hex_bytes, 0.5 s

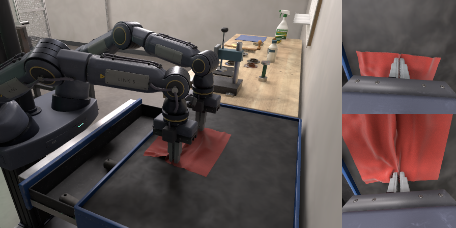R 16 451 601, 0 100 0, 89 0 -45, 5. L 106 451 776, 0 100 0, 89 0 -45, 2. Camera 572, 1 46 89, 100 -1 0

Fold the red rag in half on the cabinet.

8017E77CE7F5805803B04801800800800800800F31
